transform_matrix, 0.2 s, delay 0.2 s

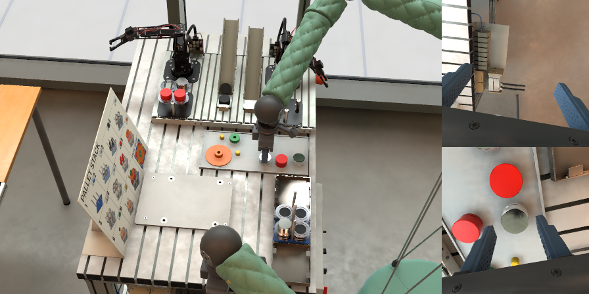R 683 -146 26, 0 0 -100, -10 99 0, 54. L 698 483 276, 0 0 -100, 0 100 0, 110. Base. Camera 565 1105 1601, 13 -61 -78, -98 -20 0
right matrix: -0.995 -0.103 -0.003 0.683 -0.103 0.995 -0.002 -0.146 0.004 -0.001 -1.000 0.026; gripper: 0.054
left matrix: -1.000 0.000 -0.002 0.698 0.000 1.000 0.000 0.483 0.002 0.000 -1.000 0.276; gripper: 0.110
base: 0.000 0.000 0.000

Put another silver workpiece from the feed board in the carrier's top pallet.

right matrix: -0.995 -0.102 -0.002 0.682 -0.102 0.995 0.000 -0.147 0.002 0.000 -1.000 0.013
left matrix: -1.000 0.000 -0.002 0.698 0.000 1.000 0.000 0.482 0.002 0.000 -1.000 0.277
